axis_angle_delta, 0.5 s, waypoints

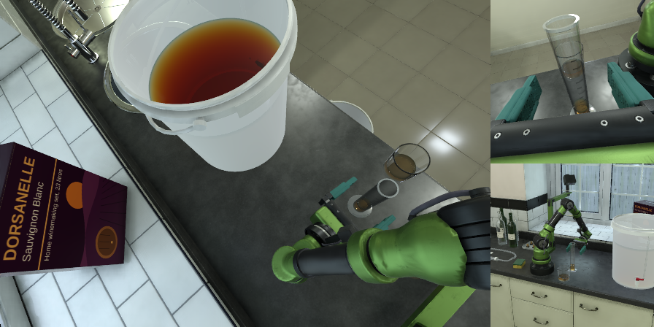R 206 100 142, -8 -96 -26, -100 9 0, 94. Camera 243 295 702, 36 -10 -93, -65 -74 -17

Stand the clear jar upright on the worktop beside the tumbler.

position: 0.5 5.8 4.3; rotation: 0.62 -0.09 0.78 0.2
